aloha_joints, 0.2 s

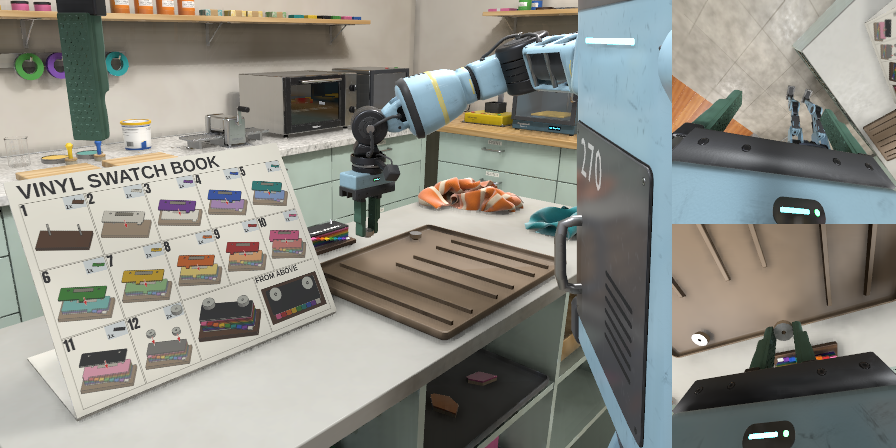R joints 96 78 -112 90 -90 68 49, 382 -545 66, 0 0 -100, 61 79 0, 24. L joints -27 143 37 91 132 -81 30, 451 301 385, 0 0 -100, 0 -100 0, 110. Torso joints 520. Base. Camera 230 571 434, 18 -94 -30, -98 -19 0
[-0.464, 2.501, 0.648, 1.595, 2.311, -1.415, 0.528, 1.00, 1.679, 1.367, -1.948, 1.568, -1.574, 1.182, 0.856, 0.22, 0.520, 0.000, 0.000, 0.000]

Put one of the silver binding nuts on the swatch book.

[-0.464, 2.502, 0.648, 1.594, 2.311, -1.414, 0.528, 1.00, 1.697, 1.366, -1.923, 1.550, -1.563, 1.228, 0.723, 0.00, 0.520, 0.000, 0.000, 0.000]
